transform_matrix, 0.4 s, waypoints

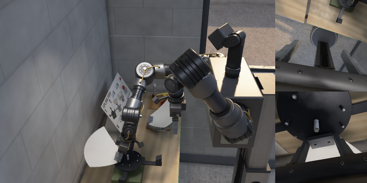R 576 -8 140, 30 -2 -95, 8 100 0, 64. L 300 125 470, 0 0 -100, 0 -100 0, 110. Base. Camera 362 1243 1351, 7 -84 -54, -100 -6 -3
right matrix: -0.949 0.077 0.305 0.576 0.073 0.997 -0.023 -0.008 -0.305 0.000 -0.952 0.140; gripper: 0.064
left matrix: 1.000 0.000 0.000 0.300 0.000 -1.000 0.000 0.125 0.000 0.000 -1.000 0.470; gripper: 0.110
base: 0.000 0.000 0.000

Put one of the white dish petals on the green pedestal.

right matrix: -0.948 0.077 0.310 0.576 0.073 0.997 -0.023 -0.008 -0.311 0.001 -0.951 0.130; gripper: 0.054
